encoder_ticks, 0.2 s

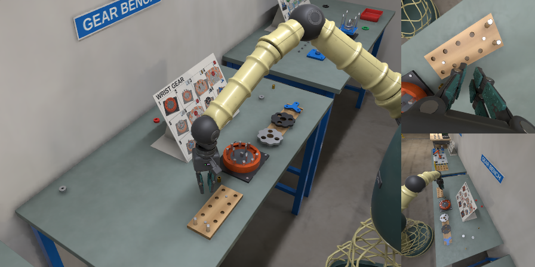R joints 127 5 48 89 -46 -61 -55, 754 109 102, -1 0 -100, 92 38 -1, 18. Torso joints 556. Base. Camera 569 972 1019, 18 -76 -62, -98 -22 -1
3492,2104,2590,3061,1529,1355,1420,18,556,0,0,2048

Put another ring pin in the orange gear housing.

3470,2068,2614,3015,1524,1339,1385,23,554,0,0,2048
